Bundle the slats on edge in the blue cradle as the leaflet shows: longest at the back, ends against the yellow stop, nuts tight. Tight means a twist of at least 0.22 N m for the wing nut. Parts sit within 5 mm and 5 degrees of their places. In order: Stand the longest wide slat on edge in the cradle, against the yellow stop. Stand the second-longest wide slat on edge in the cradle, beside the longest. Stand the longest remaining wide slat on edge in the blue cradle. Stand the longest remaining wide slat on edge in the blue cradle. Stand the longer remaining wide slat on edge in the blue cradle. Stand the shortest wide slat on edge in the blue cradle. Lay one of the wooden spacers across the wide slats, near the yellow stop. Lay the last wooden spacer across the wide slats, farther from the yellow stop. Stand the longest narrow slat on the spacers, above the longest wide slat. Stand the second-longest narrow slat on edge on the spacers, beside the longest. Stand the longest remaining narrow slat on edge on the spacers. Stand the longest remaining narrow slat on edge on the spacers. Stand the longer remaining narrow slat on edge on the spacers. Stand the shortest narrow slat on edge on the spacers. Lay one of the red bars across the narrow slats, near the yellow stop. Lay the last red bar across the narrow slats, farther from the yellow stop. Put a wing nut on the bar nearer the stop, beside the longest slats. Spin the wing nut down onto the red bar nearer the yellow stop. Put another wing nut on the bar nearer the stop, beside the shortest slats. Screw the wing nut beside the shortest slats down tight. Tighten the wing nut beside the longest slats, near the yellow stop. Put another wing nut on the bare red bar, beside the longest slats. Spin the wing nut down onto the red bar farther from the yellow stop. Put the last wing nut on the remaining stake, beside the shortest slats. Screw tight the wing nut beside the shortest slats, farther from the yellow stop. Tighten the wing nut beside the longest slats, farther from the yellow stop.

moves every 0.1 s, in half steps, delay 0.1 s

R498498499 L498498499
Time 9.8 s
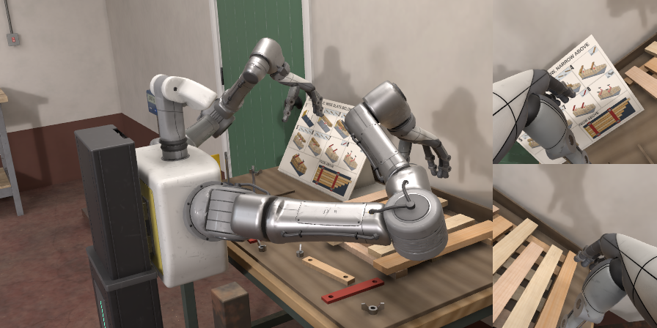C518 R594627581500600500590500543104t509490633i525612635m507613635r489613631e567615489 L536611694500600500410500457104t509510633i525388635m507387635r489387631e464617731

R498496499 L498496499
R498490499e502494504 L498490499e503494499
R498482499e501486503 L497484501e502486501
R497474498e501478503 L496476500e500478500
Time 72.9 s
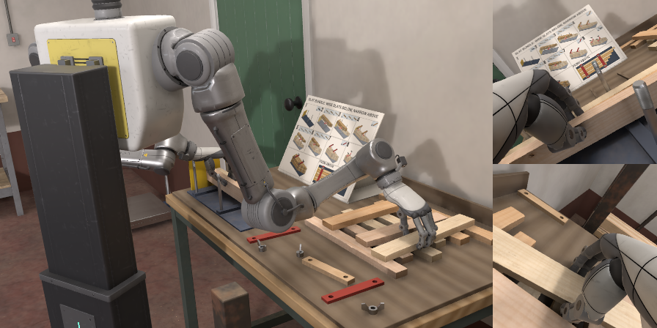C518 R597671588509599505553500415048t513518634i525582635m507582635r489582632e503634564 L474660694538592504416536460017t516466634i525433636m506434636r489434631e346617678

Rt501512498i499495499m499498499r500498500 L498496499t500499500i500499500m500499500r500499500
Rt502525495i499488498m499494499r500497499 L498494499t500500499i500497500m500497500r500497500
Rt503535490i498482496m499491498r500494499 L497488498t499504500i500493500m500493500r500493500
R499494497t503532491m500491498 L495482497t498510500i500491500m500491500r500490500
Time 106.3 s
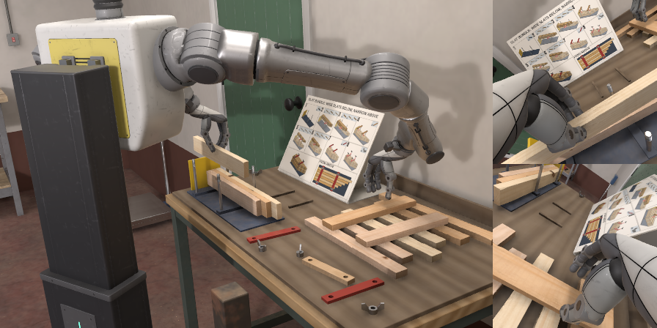C518 R584658640491599495455500589054t513516634i525586635m507586635r489586631e569563557 L467631693504599491412499453013t516465634i524436635m506437635r489438631e356584709

L498500499t500474490
Lt500474490
R496498500 Lt500474490
Lt500474490
Lt500474490
R496504500 L499502502499502497500t500474490
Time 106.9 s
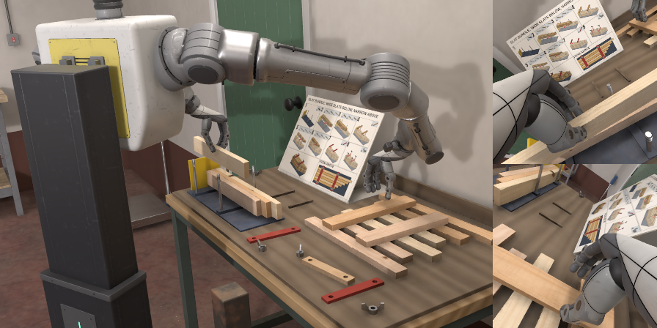C518 R583658640491599495455500589054t513516634i525586635m507586635r489586631e569563557 L467632693504599491412500453013t516465634i524436635m506437635r489438631e356584709

R496522500 L501514503497508493500t499474490
R496534500 L500530504495512492500t499474490
R496534502500500500500 L500544504496508495500t499474490r500503499
R497530501 L498554503t499474490
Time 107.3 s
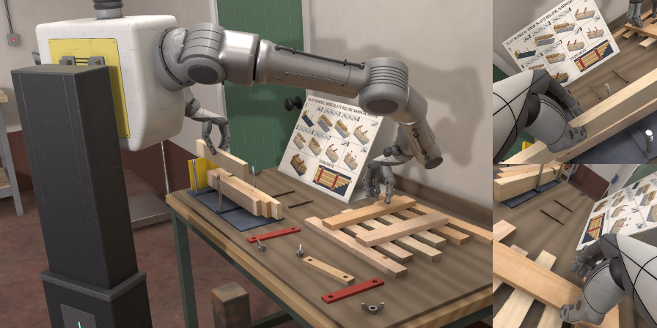C518 R583663640491599495455500589054t513516634i525586635m507586635r489586631e567568559 L468636694507599488409502458013t516465634i524436635m506437635r489438631e354587707

R496526500500500500500 L497558501t499474490
R497520498 L497556501t499474490
R496516500 L498554503t499474490e504524486
R497512498 L498552503t499474490
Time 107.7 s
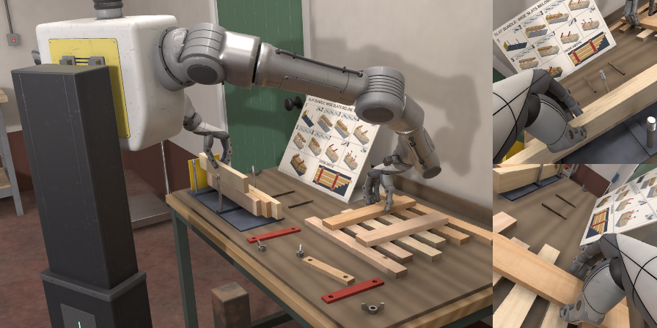C518 R583669641490599495455500589054t513516634i525586635m507586635r489586631e566572561 L468648694507599488409501459013t516465634i524436635m506437635r489438631e353593703

R497506498 L500544504t499474490
L500534504t499474490
L500520507t499474490
L499510506504500493500t499474490
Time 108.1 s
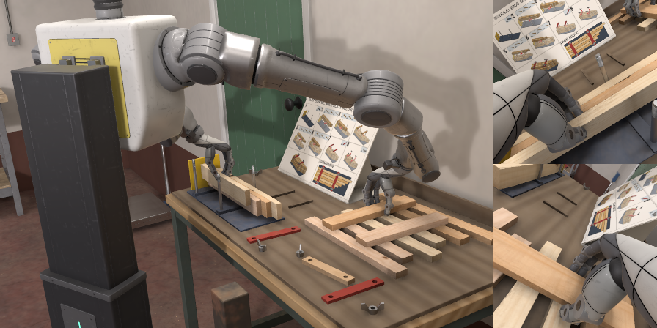C518 R583670641491599495455500589054t513516634i525586635m507586635r489586631e566573561 L469657695507599487409501458013t516465634i524436635m506437635r489438631e354596701

L493506503509500482500t499474490
R497498501 L490504501514500473500t499473490
L491506499516500470500t499473489r500504499
L491506499517500468500t499473489
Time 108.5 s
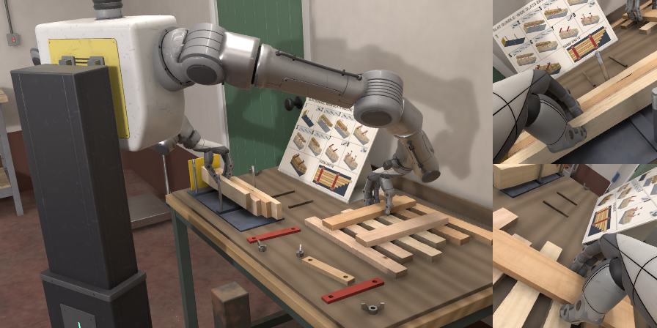C518 R583670640491599495455500589054t513516634i525586635m507586635r489586631e566573561 L468658695520598494410516459013t516465633i524436635m506437635r489438631e347604693

L491508499517500468500t499473489r500504498
L493506500514498473500t499472489i498517493r500505498
L496506502508498484500t499471488i498519492m500509496r500506497
Lt499471488
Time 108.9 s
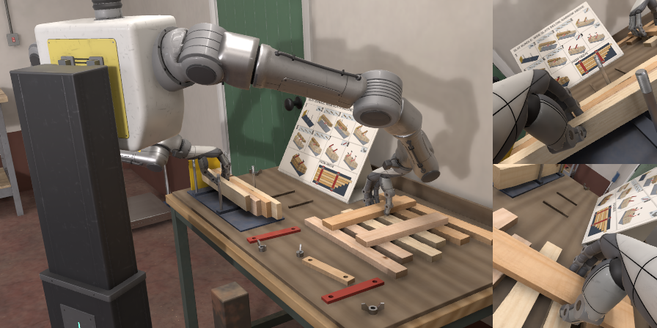C518 R583670640491599495455500589054t513516634i525586635m507586635r489586631e566573561 L468659695537593503415535461013t516465633i525435636m506436636r489437632e340613680

L501500506502500497500t499471488
Lt499470488m499509496r500505498
Lt499470488i497518493
Rt500501500i500499500m500498500r500499500 Lt499476491i497515494m499507497r500504498
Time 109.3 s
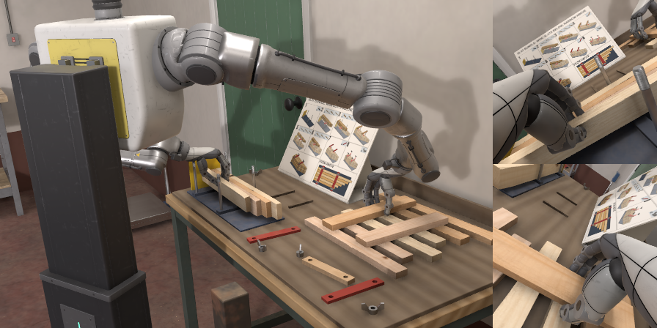C518 R583670641491599495455500589054t513516634i525586635m507586635r489586631e566573562 L468660695538592504415536462013t516465633i526436636m507437636r489437631e340613679

Rt501505500i500495500m500495500r500495500 Lt499491497i499506498m500503499r500502499
R498500499 Lt500501500i499500500m501500500r500500499
Rt501505500i500495500m500495500r500495500 Li500499500m501499500r500499500
Ri500498500m500498500r500494500 L500498504
Rt501517497i499491499m499495499r500496500 L496496502t500499500i500499500m500498500r500499500
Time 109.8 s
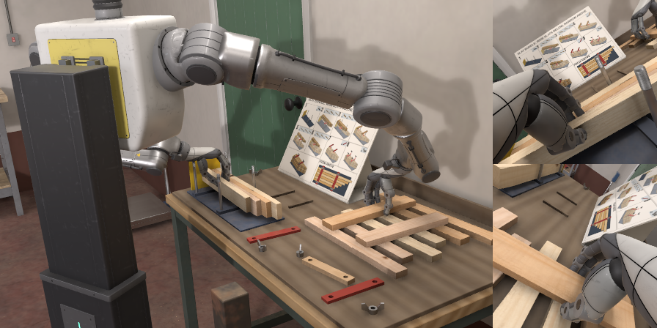C518 R583671641491599495455500589047t513518634i525582636m507582636r489582631e566573561 L468660696539592504415537462017t516468633i526434636m507436636r489436631e340614679

Rt503530493i499485497m499492498r500496499 L496494500t500501500i500497500m500497500r500497500
R498496499t503536490i498482496m499490497r500495499 L497484498t499505500i500492500m500492500r500492500
R498494499t503536489i498480495m500488497 L495472497t498510500i500490500m499489500r500488500
R497474501t503535489 L495446497t498511501i500488500m499487500r500488500e495470535
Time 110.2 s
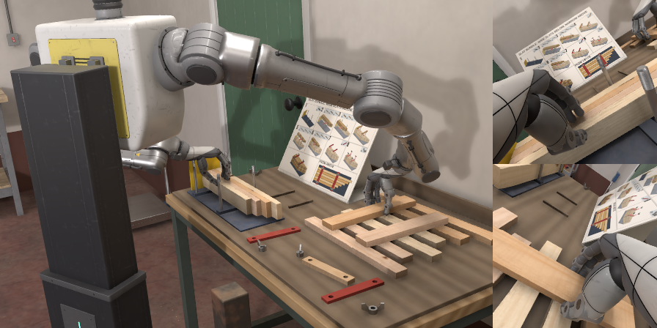C518 R583671641491599495455500589044t514520634i525581635m506581635r489581632e566573561 L468658696539592504416538462025t515471633i526429636m507430636r489431631e339613680

R494452501t503535490 L497424498499500502500t498512501i499489500m499488500r500487500
R482436503507508500500t503535490 L517410492495496508500t498510500i499489499m500489499r500488500
R462434507515516498500t503535490 L541410483488492516500
R439434511525528497500t503535489i499480495 L571424473480488528500t500502500i500496500m500496500
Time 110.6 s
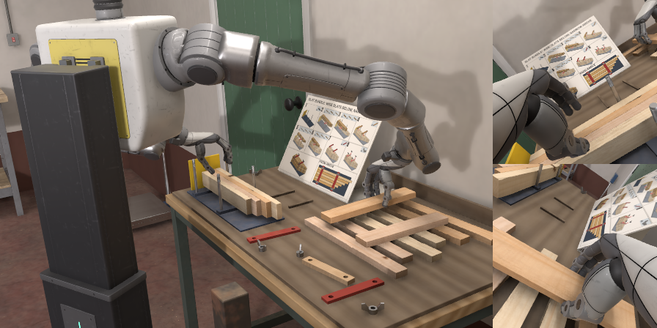C518 R581661641491600499459498591044t514520634i524580635m507581635r489581632e568565553 L470642695536593503415534459053t513484634i525416635m507415635r488415631e345604692

R417434517535538496500t503535489 L591444467474484538500
R403434520543544496500t503535489 L603454463471482543500t500499500e691454564
R400438520543546496500t503535489 L601454462471482543500e690446543
R400442520544546494500t503535489 L599454465472482541500e687442522
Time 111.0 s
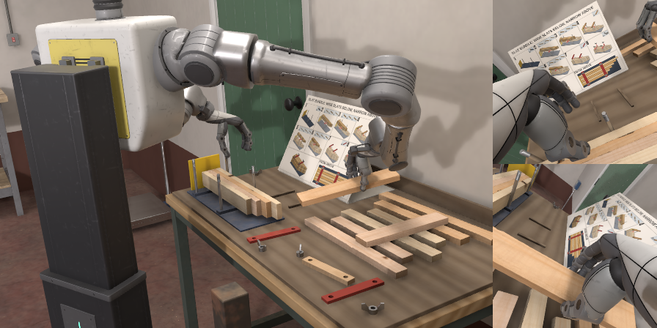C518 R564648647498597525484475596044t514520634i525580635m507581635r489581632e564566533 L488632688511599487416502446056t513485634i525413636m507413636r488413631e381596705

R403448520544546494500t503535489 L597456466472482541500
R406456519545546495500t503535490 L597458466472482541500
R410460520546548494500t502535490e384668468 L597456466473482540500
R413468519545548492500t502535489e364672491 L586462468476484535500
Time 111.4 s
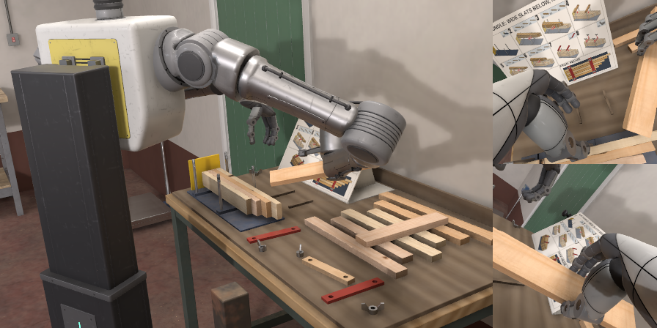C518 R546637652514585551512448584044t514520634i525580635m507581635r489581632e546594520 L508623680484593466429465439056t513485634i525413636m506413636r488413631e416583702

R414472522544548494500t502535489e344668512 L571470473481486531500e616434461
R415476523541546495500t502535489e334650529 L549478481487490520500e582440473
R421476521539542494500t502535489e344618542 L531482488493494512500e551452482
R436482517529532495500t502535489 L513490494e525476490
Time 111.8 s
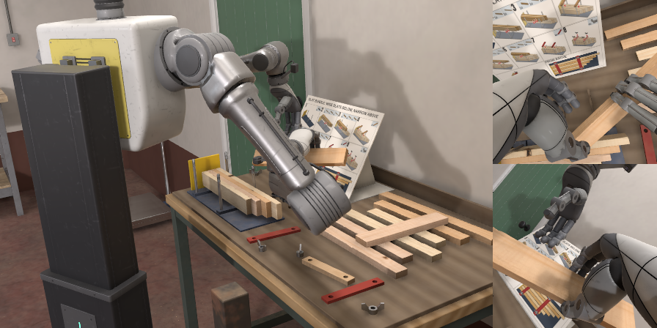C518 R531630656537567565534425557044t514520634i525580635m507581635r489581632e515623524 L522617674470582452444444439056t513485634i525413636m506413636r488413631e434572696

R455488512521522497500t502535489
R478494505t502535490
Rt502535490 L498500499
Rt502535490
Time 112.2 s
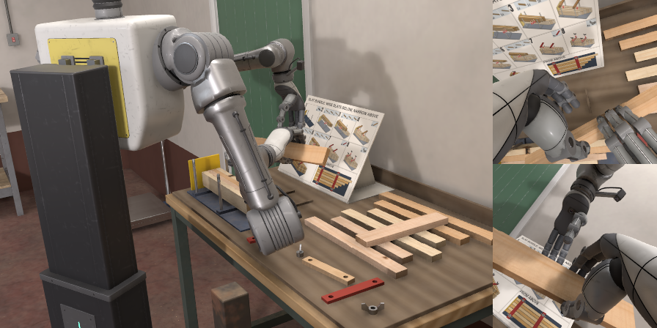C518 R523628659547557567539418543044t514520634i525580635m507581635r489581632e505629528 L523617674470582451444443439056t513485634i525413636m506413636r488413631e435571696

Rt502535489
Rt502535489
R494498501t502535489
R494498501t502535490
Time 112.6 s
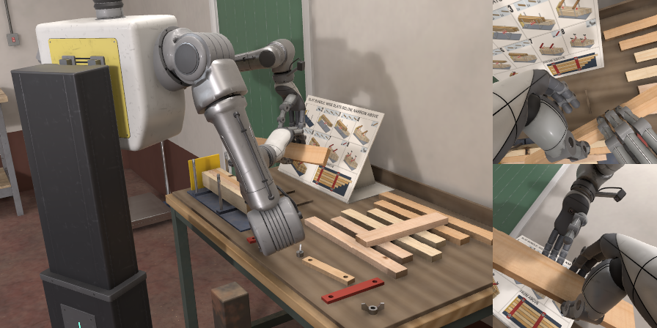C518 R524628658547558567539418543044t514520634i525580635m507581635r489581632e505629528 L523617674470582451444443439056t513485634i525413636m506413636r488413631e435571696

Rt502535490 L494496499
R496498500t502535490
Rt502535489
Rt502535489
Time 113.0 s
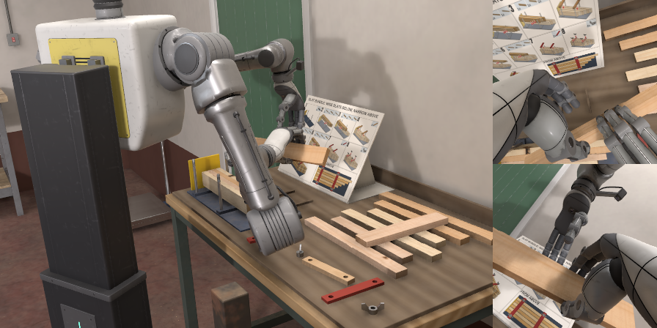C518 R523628659547558567539418543044t514520634i525580635m507581635r489581632e505629528 L523616673470582451444443439056t513485634i525413636m506413636r488413631e435571696

Rt502535490
Rt502535490 L492508497497500501500t500497500i500503500m500504500r500503500
Rt502535490 L485526491t501494500i500507500m500507500r500507500
Rt502535489 L478538486496500500500t502490500i500510500m500510500r500510500
Rt502535490 L479536485t502489500i500511500m500511500r500511500
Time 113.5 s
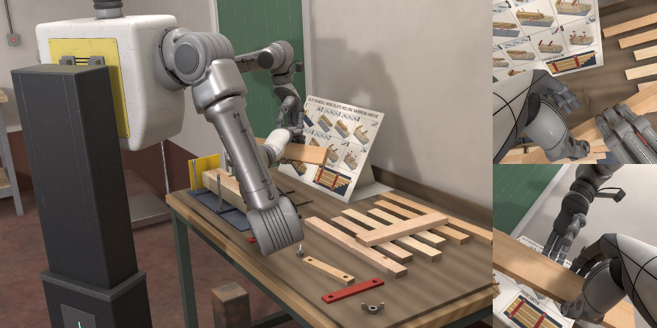C518 R523628659547558567539418543044t514520634i525580635m507581635r489581632e505629528 L521620672469581450445442440048t513481634i525418636m506418636r489417631e432574696

Rt502535490 L484526488t502490500i500511500m500511500r500511500
Rt502535490 L491512492t501491501i500511500m500511500r500511500
R498498499t502535490 Lt501491501i500506500m500506500r500510500
Rt502535490 Lt501492500i500506499m500506499r500505500
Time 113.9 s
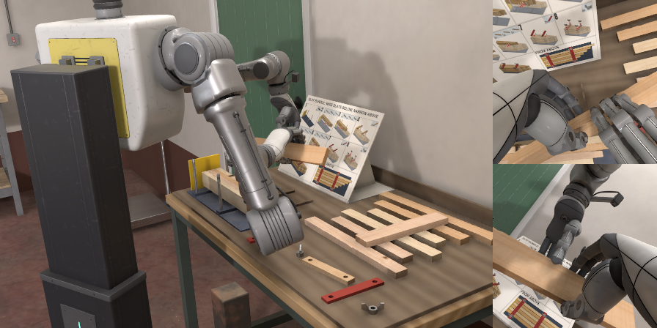C518 R523628659547558567539418543044t514520634i525580635m507581635r489581632e505629528 L519625670470581449444442441022t515469635i525431636m506431636r489431631e431577696

Rt502535489 Lt501496500i500505500m500504500r500504500
Rt502535490 Lt501495498i500503499m500502499r500501500
Rt501535490 Lt502482494i499509497m500504498r500503499
Rt501535490 Lt503470488i498514494m500507496r500504498
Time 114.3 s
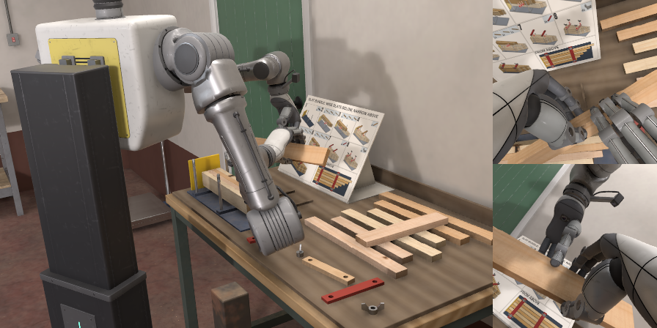C518 R523628659547558567539418543044t514520634i525580635m507581635r489581632e505629528 L519625670470581449444442441015t516466635i525434636m506434636r489435632e431577696

Rt501535490 Lt504468486i498516493m500509496r500505498
Rt501535490r500494499 Lt504468486i497517493
Rt501535490 Lt504468485m499509496
Rt501535490 Lt503468486
Rt501535490 Lt503469486
Rt501535490 Lt503469486
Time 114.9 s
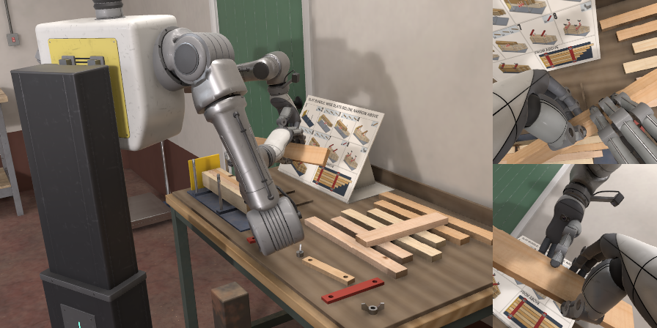C518 R523628659547558567539419543044t514520634i525580635m507581635r489581632e505629529 L519625670470581449444442441012t516463634i524435635m506435635r488435631e431577696

Rt501535490 Lt503470487
Rt501535490 Lt503470487i499516494m500508497
Rt501535490 Lt503471488
Rt501535490 Lt503471488
Rt501535490 L498498499t502472488i497515494
Rt501535490 Lt502473489
Rt501535490 Lt502474489i498514495m499507497
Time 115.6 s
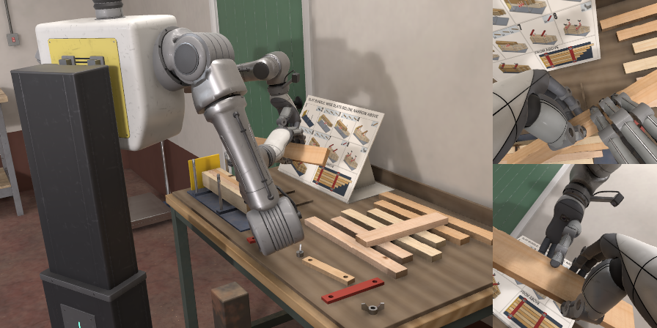C518 R523628659547558567539419543044t514520634i525580635m507581635r489581632e505629529 L519625670470581449444442441013t516463634i524435635m507435635r488435631e431577696

Rt501535490 Lt502474489
Rt500529493i499484497m500491498r500495499 Lt502473489
Rt500511498i499494499m500497499r500498500 Lt502473489
R495496497t500499500i500501500m500501500r500501500 Lt502472489m500508497
Lt502472489
R495496497i500501500m500501500r500501500 Lt502472489
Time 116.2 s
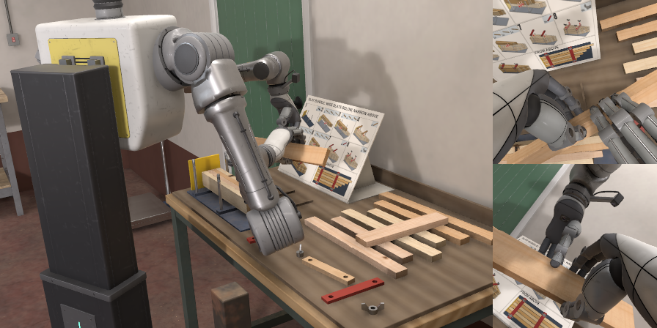C518 R523628659547558567539419543047t513518634i525581635m507582636r489582632e504629528 L519625670470581449444442441013t516463634i526435635m506435635r488435631e431577696

R495496497t500500499i500501500m500501500r500501500 Lt502473489
R493494496t500498500i500502500m500503500r500503500 Lt502474490m500507497
R491484480t499495500i500506500m500505500r500505500 Lt501474490
R491474461t499497500i500505500m500504500 L494496501t501475490
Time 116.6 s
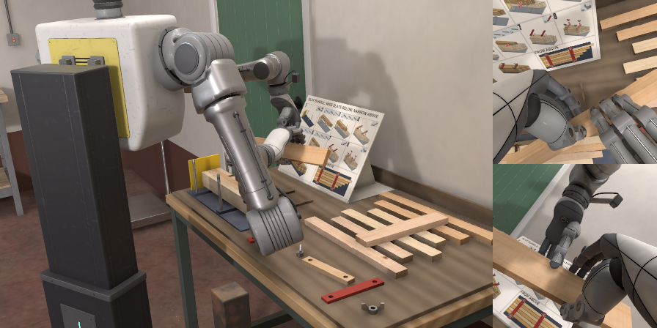C518 R523627658547558567539418543051t513517634i525583635m507584636r488584632e504629527 L519625670470581449444442441013t516463634i526435635m507435635r488435631e431577696

R519482446490490501500t500499500i500502500m500501500r500502500 L484490511t501475490i497514495
R557496439480478502500t500501500i500499500e588426423 L466486524t501475490
R592510435472468504500t500502500e629382413 L453486534501502498500t501474490
R614516434466464505500e639350417 L445488539503504495500t502473489i498515494
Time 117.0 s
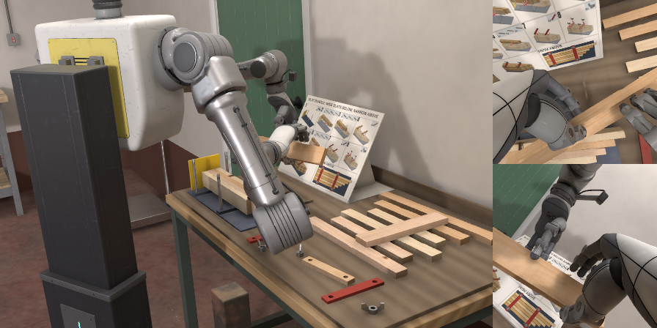C518 R529626647539564566534424554055t513515634i525586635m507586636r488587632e519614511 L514623674470581449444442441013t516463634i524434635m507435635r488436631e425577700

R622518432464462506500e623334431 L427496537510508487500t501473489i498516494
R620518431464462506500e594346450 L406506534517514480500t501473489
R617524434462460505500 L387514534521518473500t501473489m499508497
R615530437459458505500 L378516533523522470500t501472489
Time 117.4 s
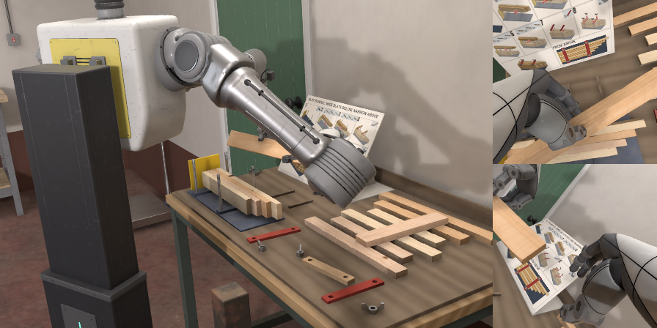C518 R555631632519582555518442580054t513516634i525586636m507586636r488587632e539584500 L499624682476588460434455440013t516463634i524434635m507435635r488436631e403582708

R615540440458456507500 L376520533525522468500t501472489
R613548443455454508500e563448553 L380522534525522468500t501473489e328520504
R608556447455454508500e566466579 L391522531523520470500t501473489e335514492
R601562452454454506500e567482601 L401518526520518475500t501473489m500507497
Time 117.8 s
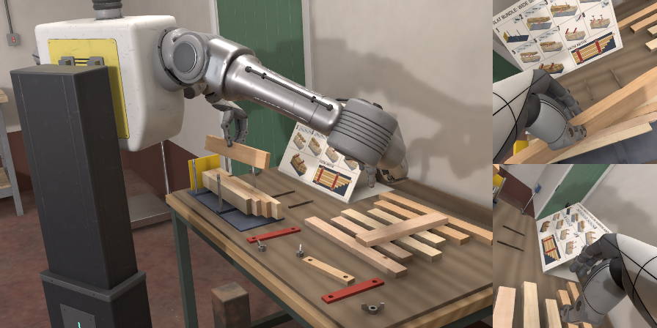C518 R578641619500595531491469595054t513516634i525586636m507586636r488587632e551573509 L475628690494598480418484446013t516463634i524434635m506435635r488436631e367587710

R590562457456456506500 L425514519516514482500t501473489
R578556461459460505500 L449510513510510487500t501473489
R551548475470470503500 L474506507t500473489
R526542488481482500500 Lt500474489
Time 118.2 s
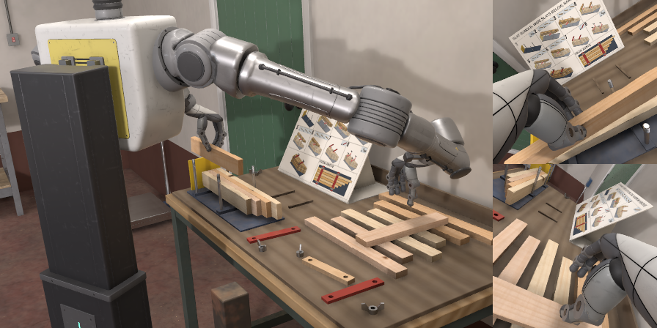C518 R596653609490600503463494593054t513516634i525586636m507586636r488587632e560575530 L462631694505599491412500453013t516463634i524434635m506435635r488436631e350587706

R505528496 Lt500474489
R497512498 Lt500474489
R496500500498500499500 Lt500473489
Lt500472489
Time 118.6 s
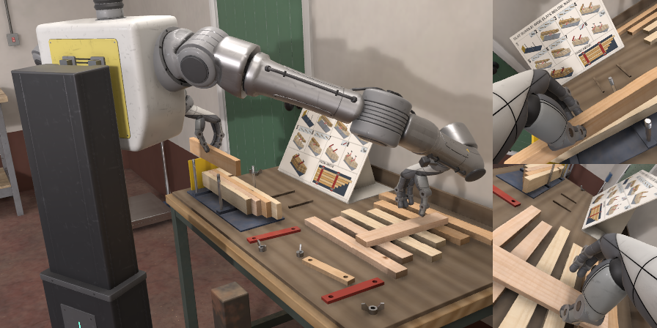C518 R598658608490599497459499591054t513516634i525586636m507586636r488587632e561576534 L462631694504599490412499453013t516463634i524434635m506435635r488436631e350587706

Lt500472488i499517493
Lt500472488
Lt500473489
L498498499t500473489i497516494
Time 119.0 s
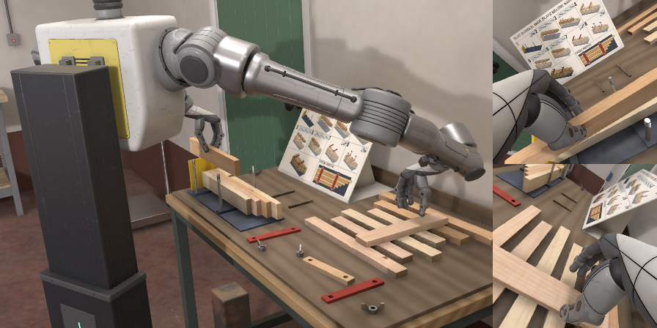C518 R598658608490599496459499591054t513516634i525586636m507586636r488587632e561576534 L462631694504599490412499453012t516463634i526435635m506435635r488436631e350587706

R498496496 Lt500473489
L498500499t500473489i497515494
R499498497 Lt499473489i498516494
R498498499 Lt499473489
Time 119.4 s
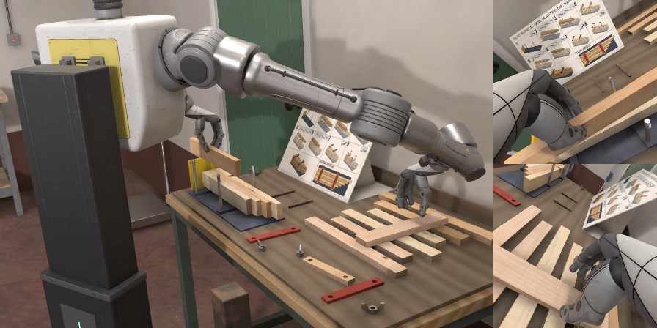C518 R599658608490599496459499591054t513516634i525586636m507586636r488587632e561576534 L462632694504599490412499453013t516463634i524435635m506435635r488436631e350588706

Lt499473489
R497508501 L494502501499504497500t499473489
R496530502498498499500 L493514503497512493500t499473489
R493544503 L494528506495514492500t499473489
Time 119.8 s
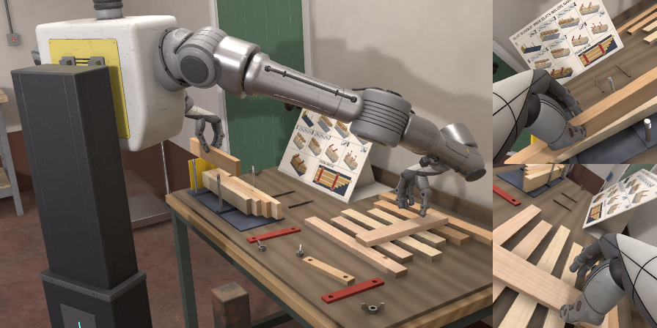C518 R599660608490599496459499591054t513516634i525586636m507586636r488587632e561578536 L462632694505599490411500454013t516463634i524435635m506435635r488436631e348587705

R493540503 L497544505t499473490
R497530501 L498554503t499473490
R497524501 L497556501t499473490
R497518498 L499556502t498474490
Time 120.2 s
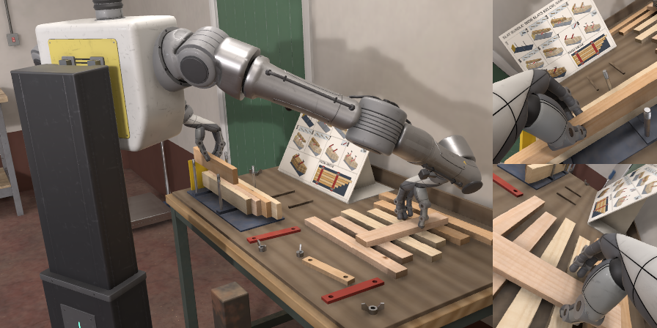C518 R599668609490599495458500591054t513516634i525586636m507586636r488587632e559583539 L462642695507599488409501459013t516463634i524435635m506435635r488436631e347592702

R496508500 L498556503t498475490i499515494
L498552503t498476490
R497498501 L498546503t498476491i499514495m500506497
L499536506t498476491
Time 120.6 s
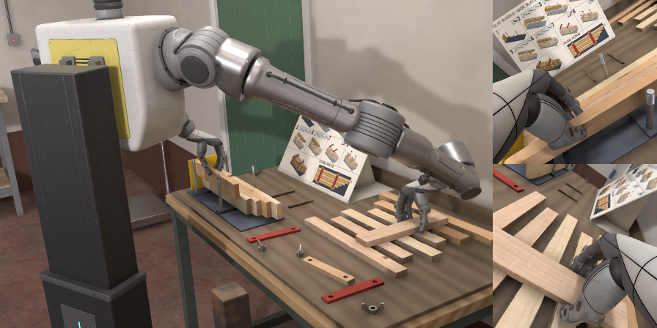C518 R598670609491599495458500591054t513516634i525586636m507586636r488587632e559584540 L462654696507599488409501459013t516464634i525435635m506435635r488436631e347598698

L500522507t498474489i498515494m500507497
L500512507504500493500t498473489
L498504503509500482500t498473489
Rm499500499 L493504500514500473500t499471488i497516494
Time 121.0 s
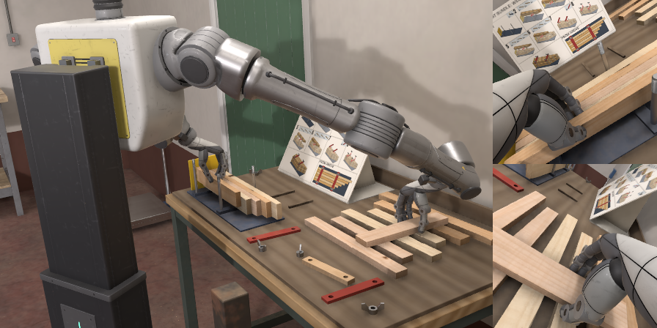C518 R598671609491599496458500591054t513516634i525586636m507586636r488587632e559584540 L463659697510599489409505459013t516464634i526435635m506436635r488437631e345601695

L491504499516500470500t499470487i497517493
L493506500517500468500t499470488m500507497
L493508500516500467500t498471488m500508496r500504498
Rm500500501 L493508500514500473500t498471488i497519492
